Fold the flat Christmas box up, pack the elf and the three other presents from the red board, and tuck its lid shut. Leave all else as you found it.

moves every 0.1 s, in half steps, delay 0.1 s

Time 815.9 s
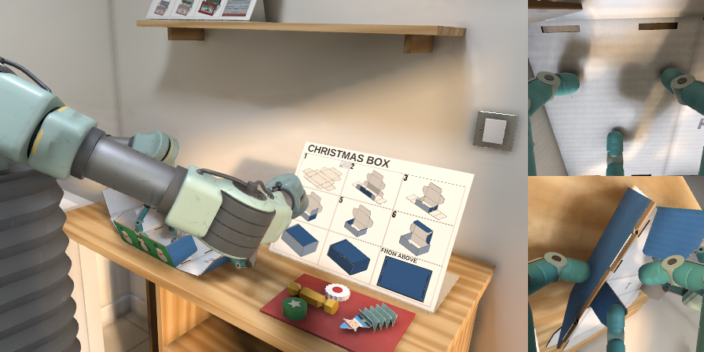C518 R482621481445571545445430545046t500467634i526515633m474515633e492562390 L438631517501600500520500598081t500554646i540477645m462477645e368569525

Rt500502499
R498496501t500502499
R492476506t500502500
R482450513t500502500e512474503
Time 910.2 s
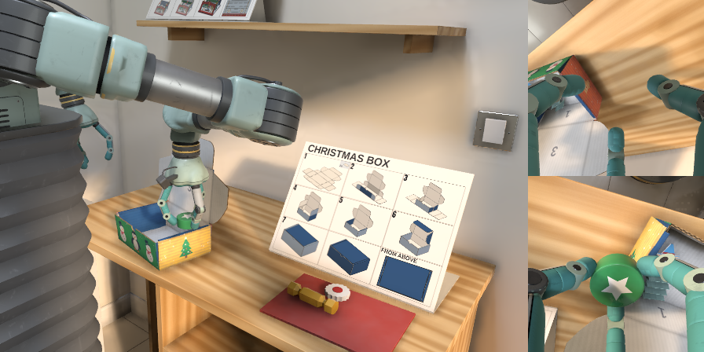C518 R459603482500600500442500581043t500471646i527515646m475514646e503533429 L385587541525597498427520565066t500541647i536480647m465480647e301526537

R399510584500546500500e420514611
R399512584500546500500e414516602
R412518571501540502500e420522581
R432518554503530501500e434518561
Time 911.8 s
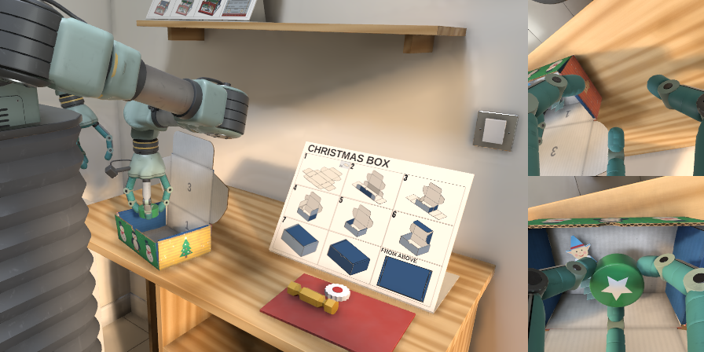C518 R433608505500600500480500598043t500471646i527515646m475514646e482537456 L385587541525597498426520565066t500541647i536480647m465480647e301526537

hold
R501534497
R502568499
R502598496
R502596496
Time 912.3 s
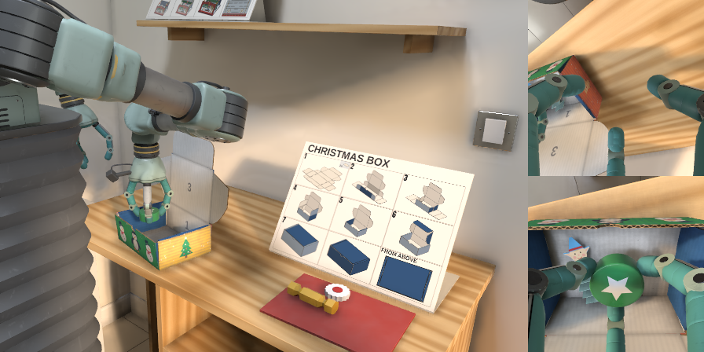C518 R433613505500600500480500598043t500471646i527515646m475514646e481540455 L385587541525597498427520565066t500541647i536480647m465480647e301526537

R501576495
R501548497
R499528498
R499520498
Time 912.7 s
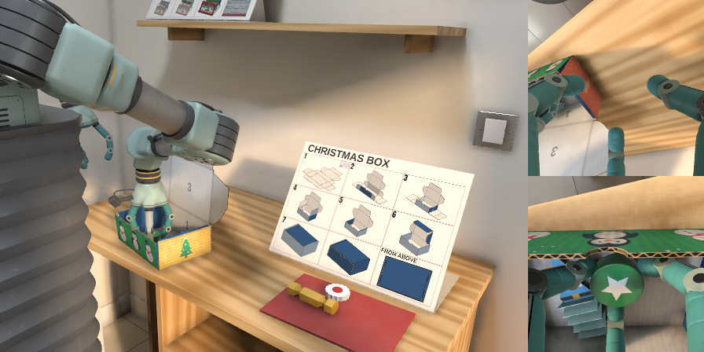C518 R433627505500600499480501598043t500471646i527515646m475514646e477550453 L385587541525597498427520565066t500541647i536480647m465480647e301526537

hold
R501504497t500508497i490494497m510494496
Rt500503499i497498499m503498499
Rt500499500i501500500m499500500
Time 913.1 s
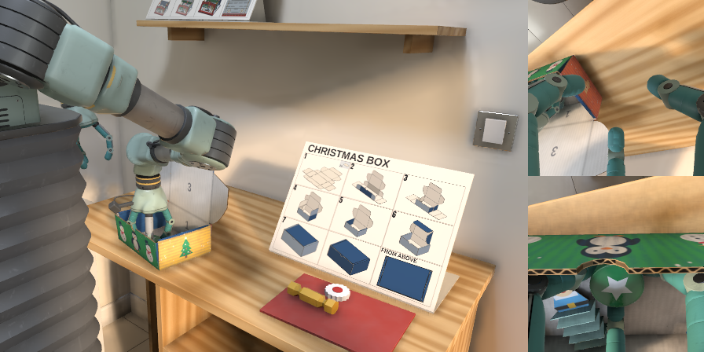C518 R433630505500600500480500598044t500471646i527515646m475514646e476551453 L385587541525597498427520565066t500541647i536480647m465480647e301526537

Rt500498500i502501500m498501500
Rt500497500i503502500m498501500
Rt500496500i503502500m497502500
Rt500491500i506504500m493504500
hold
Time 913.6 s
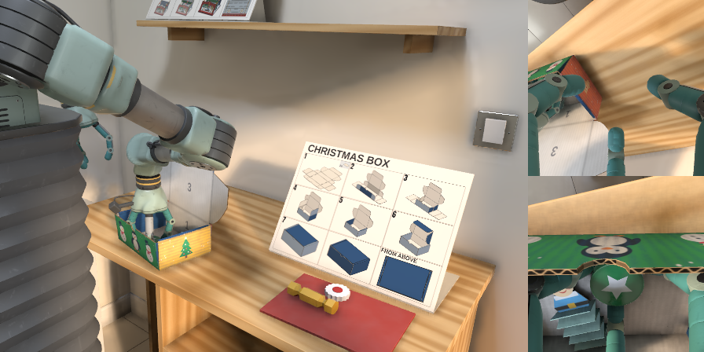C518 R433630505500600500480500598053t500466647i531517646m471516646e476551453 L385587541525597498427520565066t500541647i536480647m465480647e301526537

Rm495503500
hold
hold
hold
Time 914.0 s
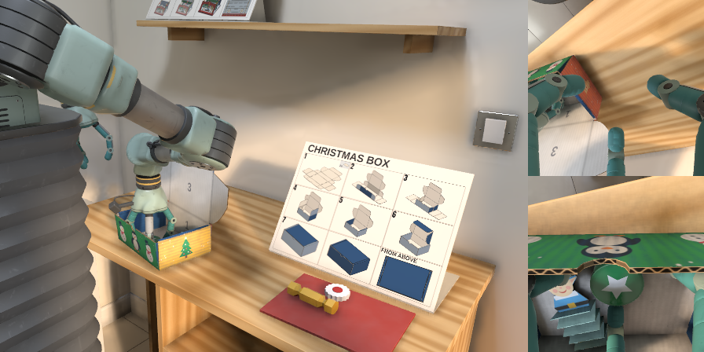C518 R433630505500600500480500598065t500459647i535520646m465520646e476551453 L385587541525597498427520565066t500541647i536480647m465480647e301526537

R501464497
R501432497
R502404499
R502402496
R512420486499500498500
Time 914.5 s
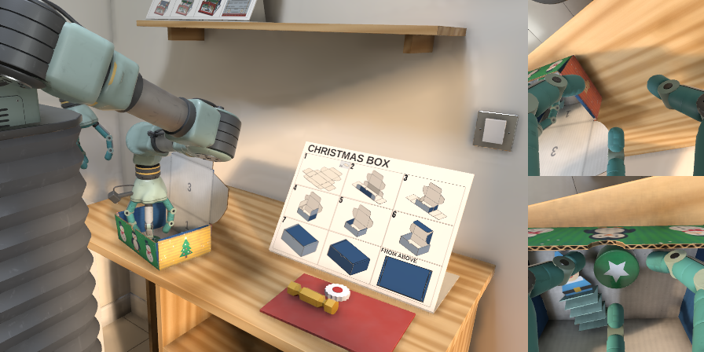C518 R433619505500600500480500598065t500459647i535520646m465520646e480543454 L385587541525597498427520565066t500541647i536480647m465480647e301526537

R525442471
R548460448
R570464430
R592464412
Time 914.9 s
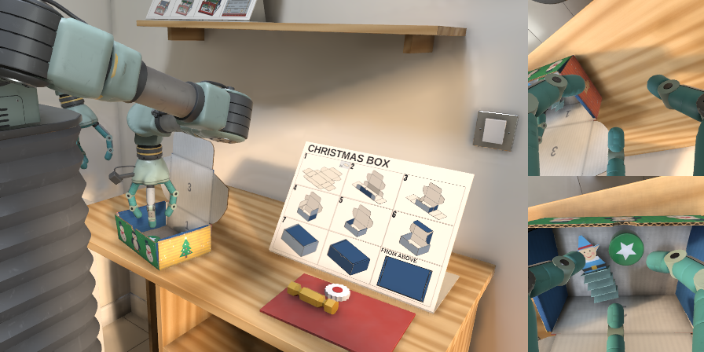C518 R438610500501600500480500598065t500459647i535520646m465520646e489537450 L385587541525597498427520565066t500541647i536480647m465480647e301526537

R602464402e584474396
R611468397e581476382
R614472399e575476371
R621482406e562478370
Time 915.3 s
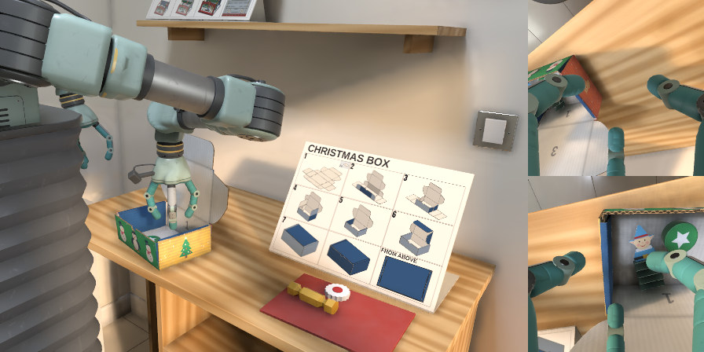C518 R453605486501600500480500598065t500459647i535520646m465520646e500533435 L386587541525597498427520565066t500541647i536480647m465480647e301526537

R627490417
R637500432498498501500
R642506445500496500500t500498500i502501500m498501500
R647514457500494500500
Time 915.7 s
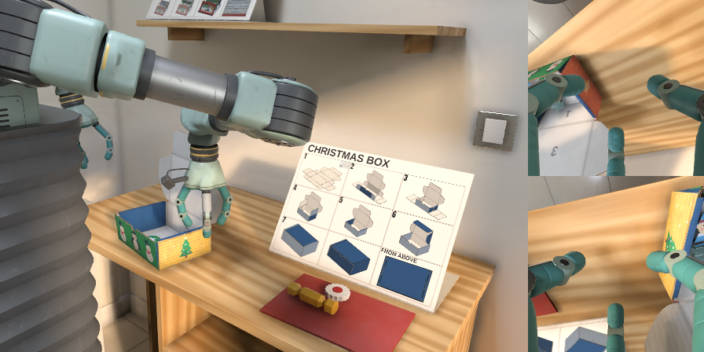C518 R475603472500600500480500598065t500459647i535520646m465520646e510529413 L385587541525597498427520565066t500541647i536480647m465480647e301526537

R648516463500492500500t500497500i502502500m497502500
R650520466500492500500
R650522466499492498500t500498500i502501500
R647524466501490497500
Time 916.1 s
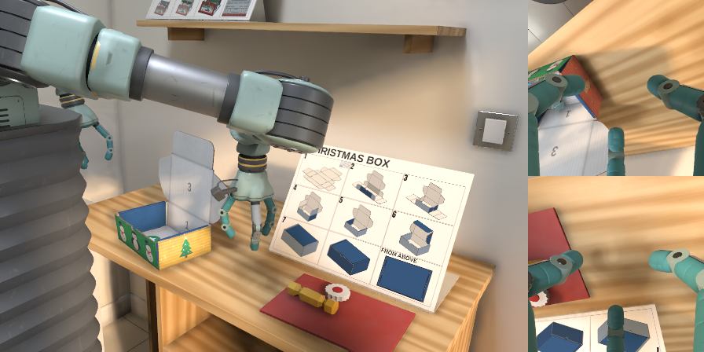C518 R503606465499600500476500597071t500456647i537522646m462522646e512528396 L386587541525597498427520565066t500541647i536480647m465480647e301526537

R647526466501490497500
R647528466502490499500
R642530469502490499500
R618532471
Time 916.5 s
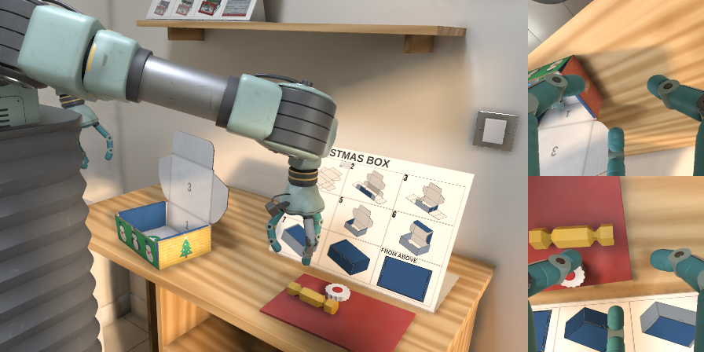C518 R526610460500600500471500596072t500456646i538522646m462522646e512529394 L386587541525597498427520565066t500541647i536480647m465480647e301526537

R590530479501494497500
R551520488499496498500
hold
R503500498
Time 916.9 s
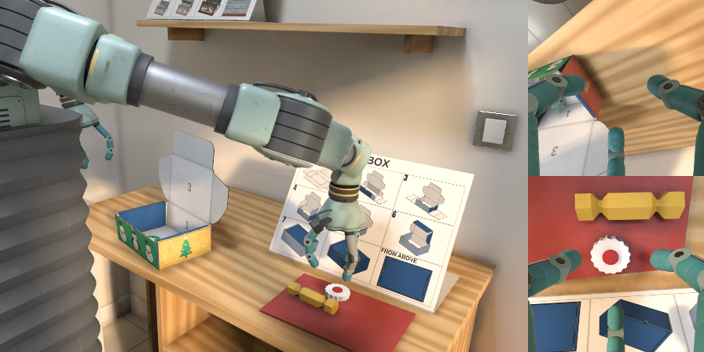C518 R544616456499600500468500595072t500456646i538522646m462522646e511532398 L386587541525597498427520565066t500541647i536480647m465480647e301526537

hold
hold
hold
hold
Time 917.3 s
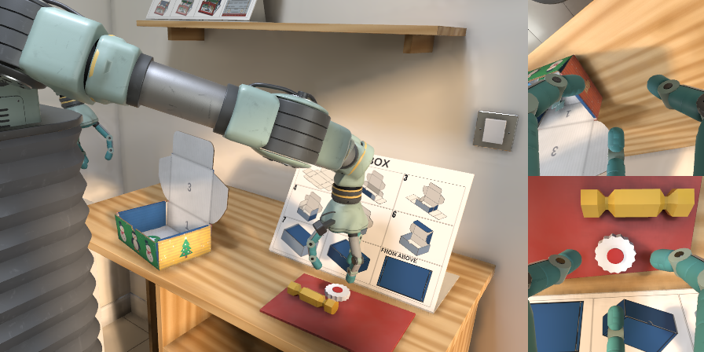C518 R545616456500600499467501594072t500456646i538522646m462522646e511533398 L386587541525597498427520565066t500541647i536480647m465480647e301526537

R498496501
R497496502
hold
hold
hold
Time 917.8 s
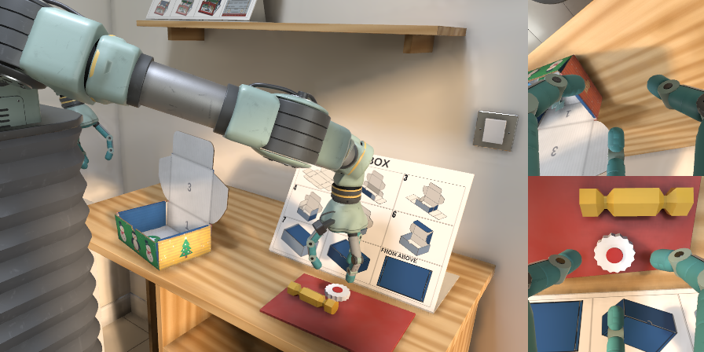C518 R544616456500600499467501594072t500456646i538522646m462522646e511533399 L386587541525597498427520565066t500541647i536480647m465480647e301526537

R498518497
R498540497
R498558497
R496560498
R496552498
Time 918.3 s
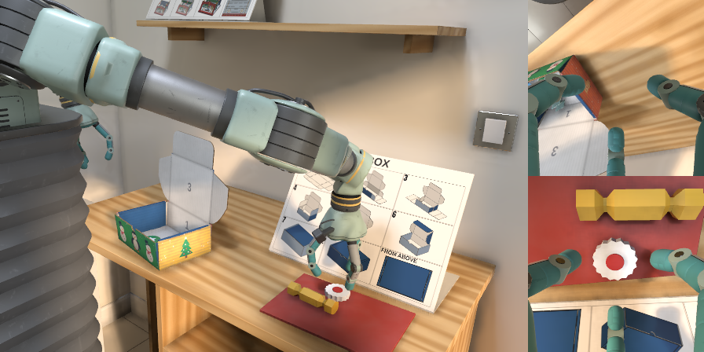C518 R544622456500600499467501594072t500456646i538522646m462522646e510536400 L386587541525597498427520565066t500541647i536480647m465480647e301526537

R498540497
R498522497
R498508497
R497500499
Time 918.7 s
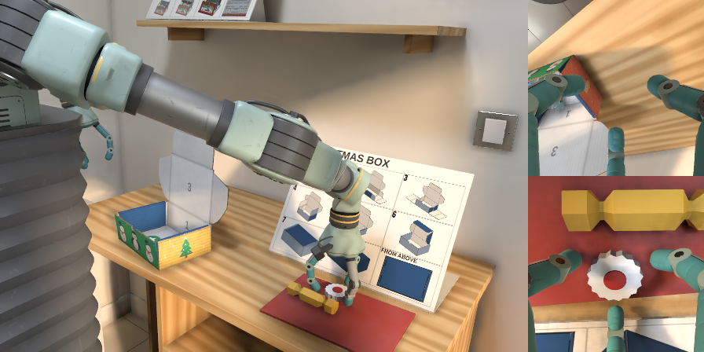C518 R544630456500600499467501594073t500456646i539522646m462522646e508540403 L386587541525597498427520565066t500541647i536480647m465480647e301526537

Rt500504500i497498500m504498500
Rt500505500i496498500
Rt500505500i496498501m504498500
Ri496498501
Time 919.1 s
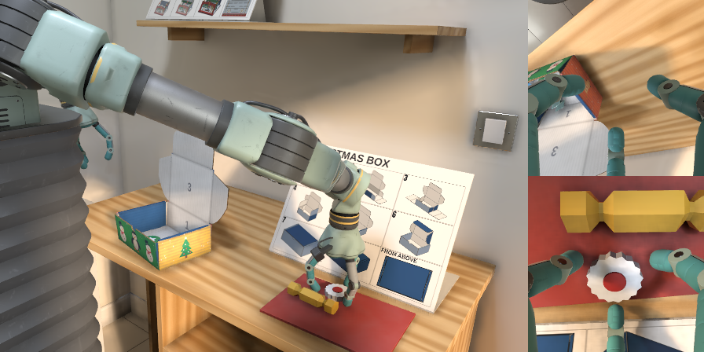C518 R544630456500600499467500594068t500458647i538521646m464521646e507541403 L385587541525597498427520565066t500541647i536480647m465480647e301526537

Rt500505500i496498500m504498500
Rt500505500i496498500m504498500
Rt500505500i495498500m504498500
Rt500505500m504498500
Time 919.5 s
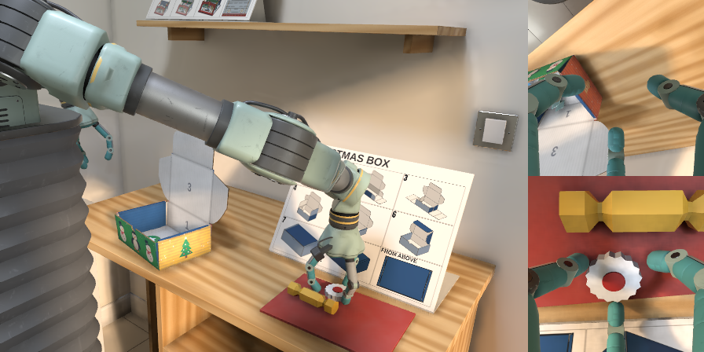C518 R544630456500600499467500594060t500464647i536520646m468519646e507541404 L385587541525597498427520565066t500541647i536480647m465480647e301526537

R499498498t500505500i496498500m499500500
R499490498t500505500i496498500
R499474498t500505500i496498500
R500442500t500505500i496498500m500501500
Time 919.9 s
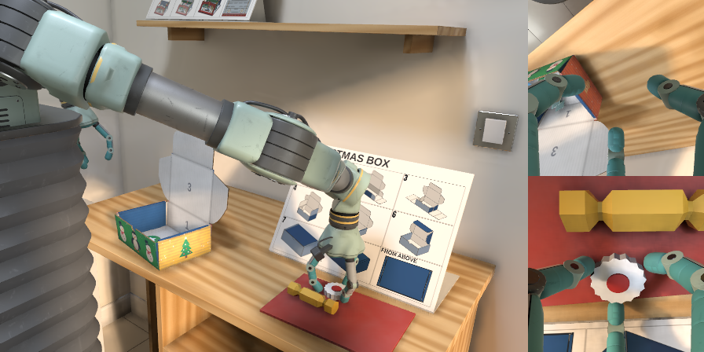C518 R544630456500600499467501594052t500471647i531518646m468518647e508540403 L386587541525597498427520565066t500541647i536480647m465480647e301526537

R499416498t500505500i496498500m501500500
R498428497t500505500i496498500m501500500
R496458498t500505500i496498500m500499500
Rt500505500i496498500
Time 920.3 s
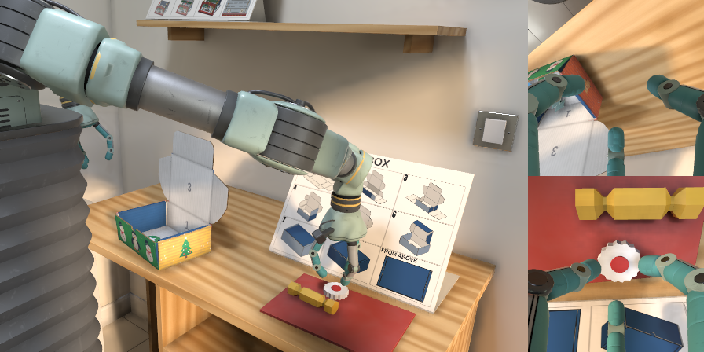C518 R545619456500600500467500594045t500476647i527516646m469518647e510535399 L386587541525597498427520565066t500541647i536480647m465480647e301526537

Rt500505500i496498500
Rt500505500i496498500
Rt500505500i496498500m500501500
Rt500505500i496498500
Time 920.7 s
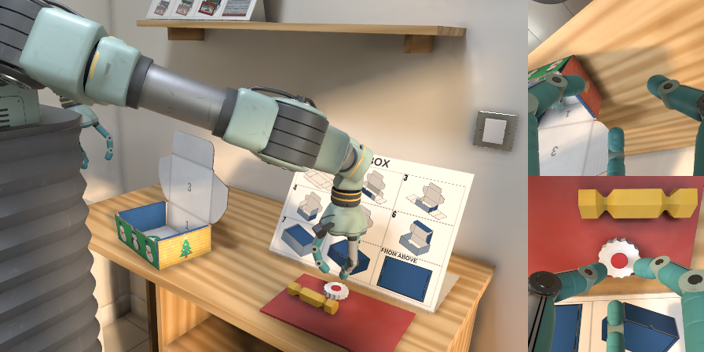C518 R544618456500600499467501594037t500483647i523513646m468518647e510534399 L386587541525597498426520565066t500541647i536480647m465480647e301526537

Rt500505500i496497500
Rt500505500i496497500
Rt500505500i496497500
Rt500505500i496498500
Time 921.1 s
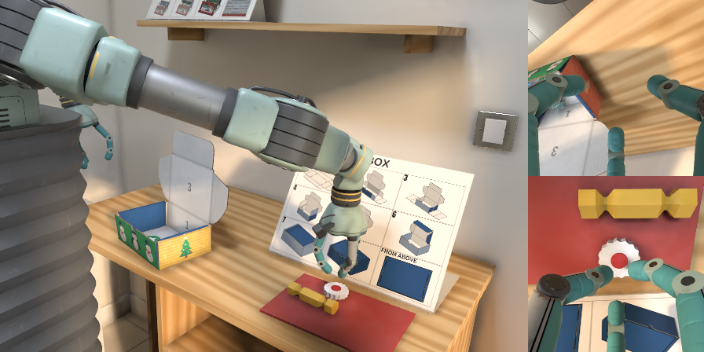C518 R544618456500600499467501594030t500489647i518510646m469518647e510534399 L386587541525597498427520565066t500541647i536480647m465480647e301526537

Rt500505500i496498500
Rt500504500i496498500
Ri496498500
Ri496497500
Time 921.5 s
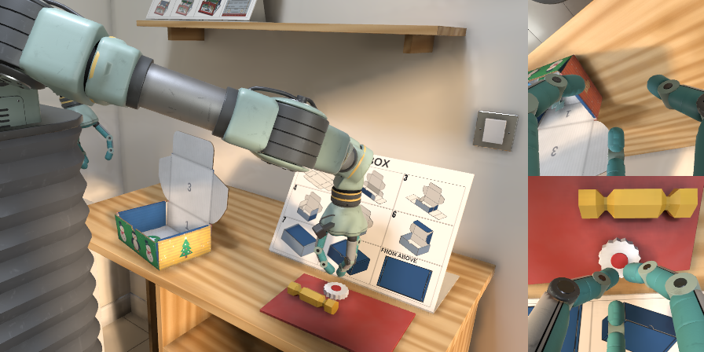C518 R544618456500600499467501594022t500495647i514508647m469518647e510534399 L386587541525597498426520565066t500541647i536480647m465480647e301526537

Ri496497500
Ri495497500
Ri495497500
Ri494497499
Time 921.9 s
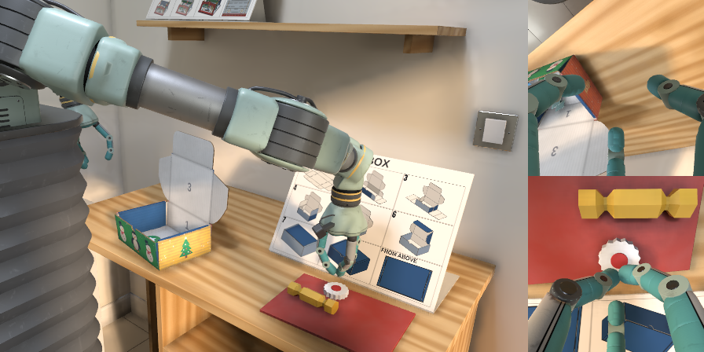C518 R544618456500600499467501594019t500496647i510505647m469518647e510534399 L386587541525597498427520565066t500541647i536480647m465480647e301526537

Rt500503498i495498497m503498499
Rt500507496i490495494m509494498
Rt500501500i495497499m504497501
Rm503498501
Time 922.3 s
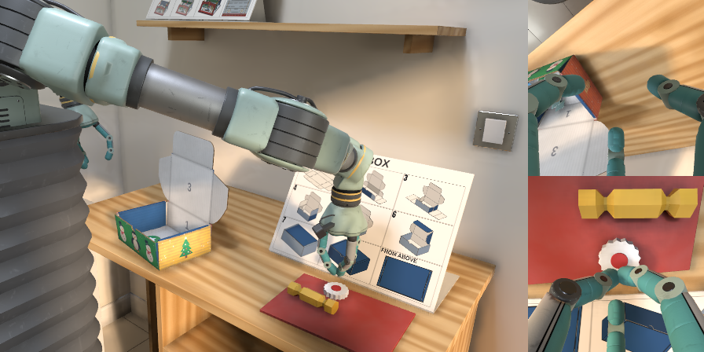C518 R544618456500600499467501594015t500496646i507505647m472516646e510534399 L386587541525597498427520565066t500541647i536480647m465480647e301526537

Rm503499501
Rt500494499i504502498m514492500
R496500505t500483499i512507498m506497500
R494504513t500479499i519511498m495503499
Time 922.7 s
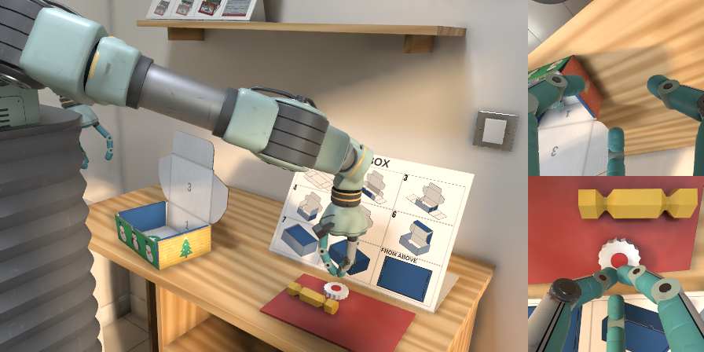C518 R544618456500600499467501594012t500493648i508504648m478513647e510534399 L386587541525597498427520565066t500541647i536480647m465480647e301526537

R494512513t500473500i523513500m484509500
R495520508t500474500i523513500m479512500
R497526499
R498530497
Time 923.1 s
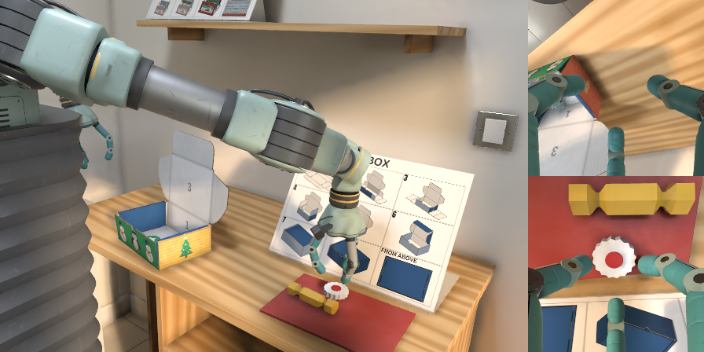C518 R544620458500600499467501594058t500462647i532518647m468518647e510536401 L386587541525597498427520565066t500541647i536480647m465480647e301526537

R498530497
R496530498
R497528499
R499526498
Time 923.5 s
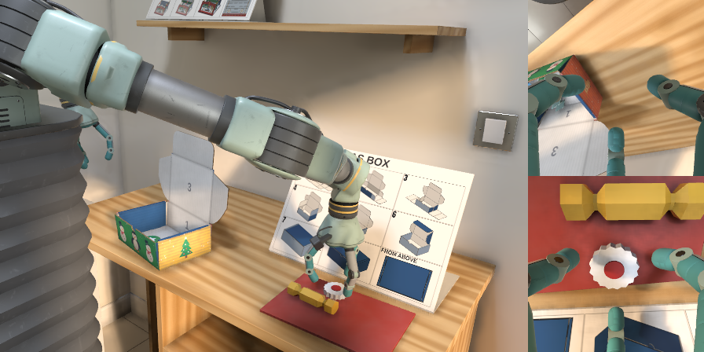C518 R544627458500600499467501594077t500454647i540523647m460523647e508539404 L386587541525597498427520565066t500541647i536480647m465480647e301526537

R499518498
hold
hold
Rt500504500i497499500m503498500
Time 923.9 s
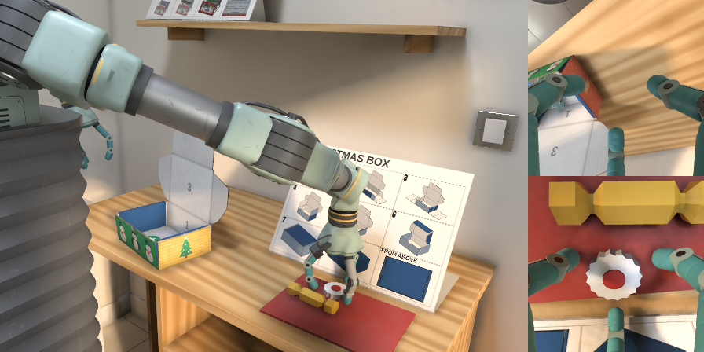C518 R544630458500600499467501594077t500454647i540523647m460523647e507541405 L386587541525597498427520565066t500541647i536480647m465480647e301526537

Rt500505500i496498500m504497500
Rt500505500i496498500m504497500
Rt500505500i496497500m504498500
Rt500502500i499499500m502499500
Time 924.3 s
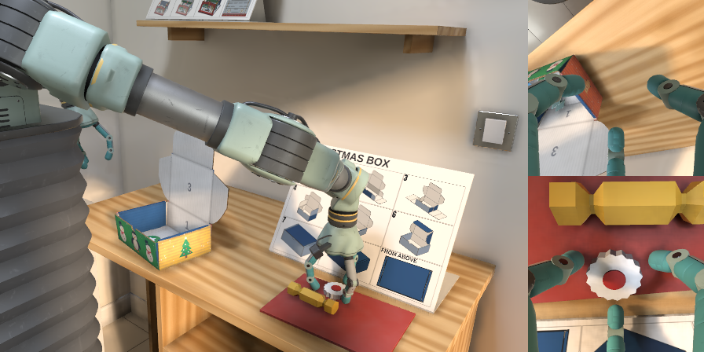C518 R544630457500600499467501594068t500459647i536521647m463521647e507541405 L386587541525597498427520565066t500541647i536480647m465480647e301526537

Rt500506499i494496499m507496499
Rt500505500i495498500m505498500
Rt500505500i496498500m504498500
Rt500505500i496498500m504498500
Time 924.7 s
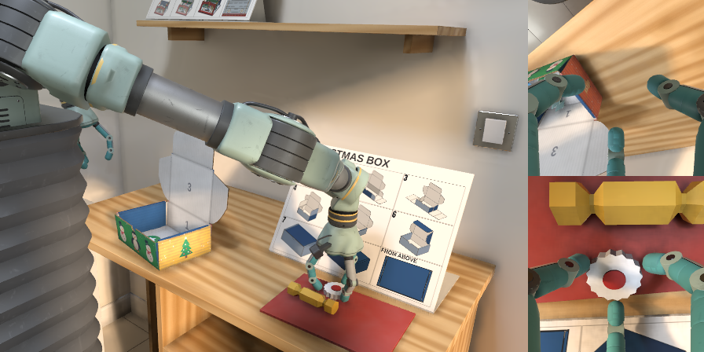C518 R544630457500600499467501594056t500465647i531518646m469518646e507541405 L386587541525597498426520565066t500541647i536480647m465480647e301526537

Rt500505500i496498500m504497500
Rt500505500i496498500m504497500
Rt500501500i500499500m500499500
Rt500504498i495497498m506497498
Rt500509497i489493496m511494496
Rt500512496i486492495m514492495
hold
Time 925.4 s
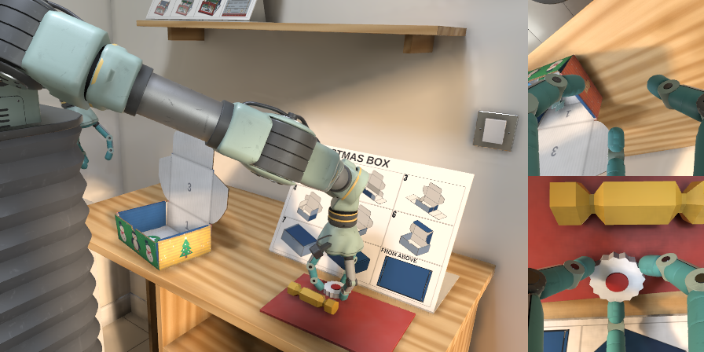C518 R544630457500600499467501594047t500470646i528516646m472516646e507541405 L386587541525597498427520565066t500541647i536480647m465480647e301526537

hold
R496484498
R496470498
R498446497e515466486
R499432498
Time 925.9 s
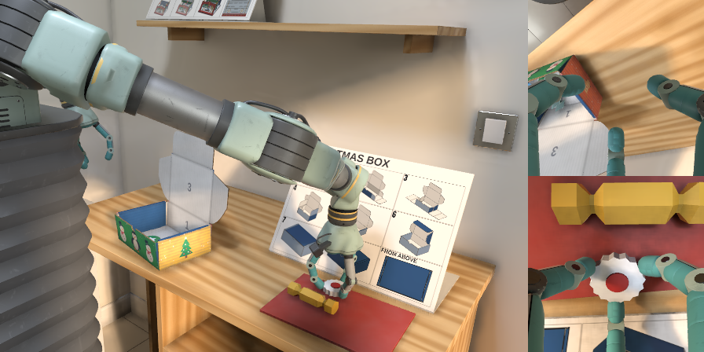C518 R544628457500600499467501594046t500470646i528516646m473516646e508540404 L386587541525597498427520565066t500541647i536480647m465480647e301526537

R499442498
hold
R496488498
hold
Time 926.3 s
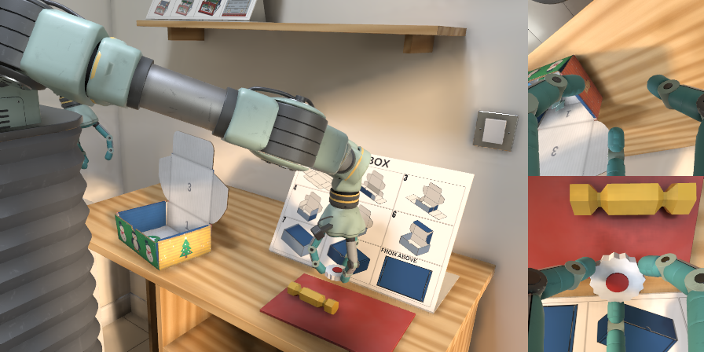C518 R544619457500600500467501594046t500470646i528516646m473516646e510534401 L386587541525597498427520565066t500541647i536480647m465480647e301526537

hold
R484488500
R465478504
R439468511
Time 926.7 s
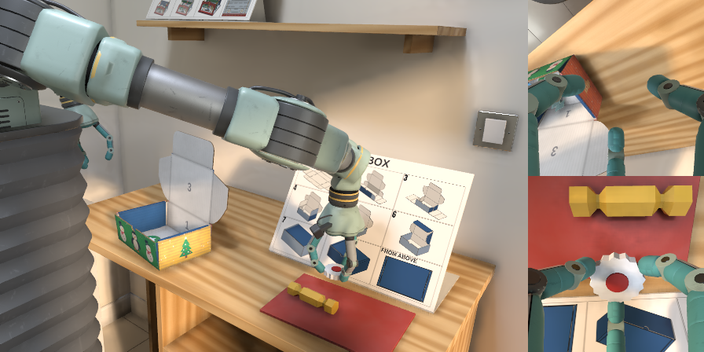C518 R543619457500600499467501594046t500470646i528516646m473516646e510534400 L386587541525597498426520565066t500541647i536480647m465480647e301526537

R414464516
R393460520500502500500
R378460522
R371462521500504500500
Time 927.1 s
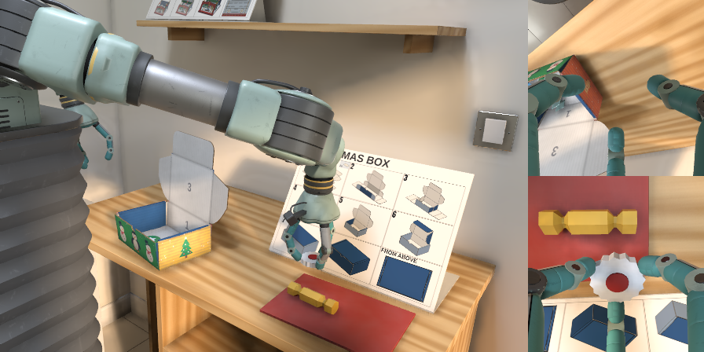C518 R528613460501600500468501595046t500470646i528516646m473516646e512531396 L386587541525597498427520565066t500541647i536480647m465480647e301526537

R368462521
R368464521501504502500
R367466523501506502500
R368470528499508503500
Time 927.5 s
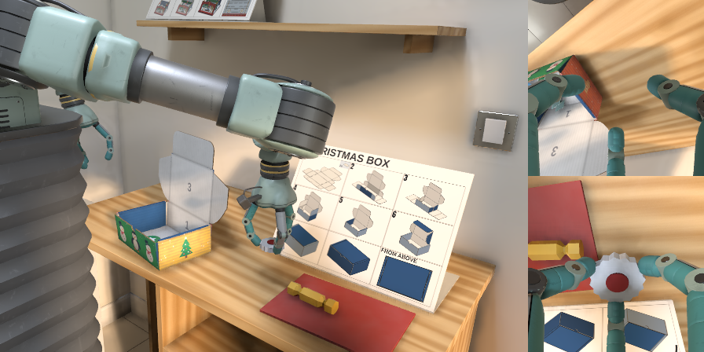C518 R506607464501600500470500595046t500470646i528516646m473516646e512529396 L386587541525597498427520565066t500541647i536480647m465480647e301526537

R366476533498508501500
R369482541t500510497i486493495m514493495
R372488551
R378494561
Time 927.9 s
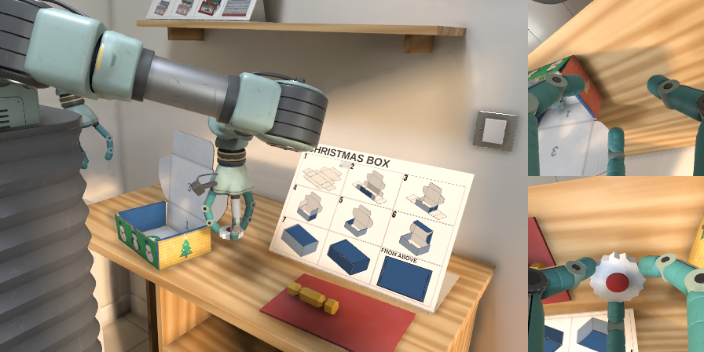C518 R481603472501600499473501596046t500471646i528516646m473516646e510529410 L386587541525597498427520565066t500541647i536480647m465480647e301526537

R382498568
R385502573
R386504575
R388504578
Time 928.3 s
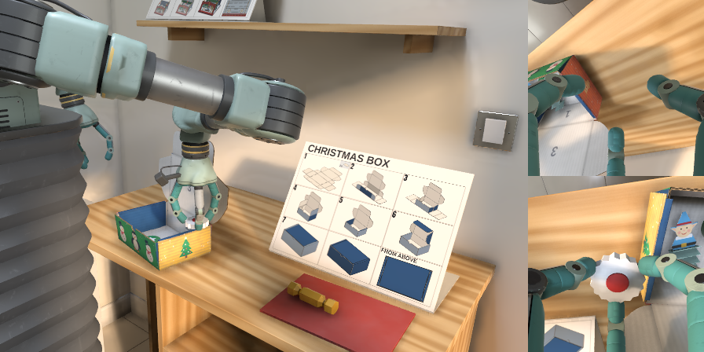C518 R464603483500600499474501596046t500471646i528516646m473516646e506531425 L386587541525597498427520565066t500541647i536480647m465480647e301526537

R389504580
R389506580
R395512577
R411516565
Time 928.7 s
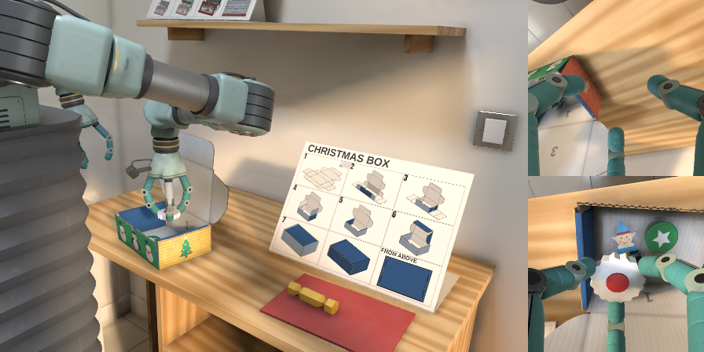C518 R442605499501600499473501596046t500471646i528516646m473516646e490533449 L385587541525597498427520565066t500541647i536480647m465480647e301526537

R433518552
R462512530
hold
hold
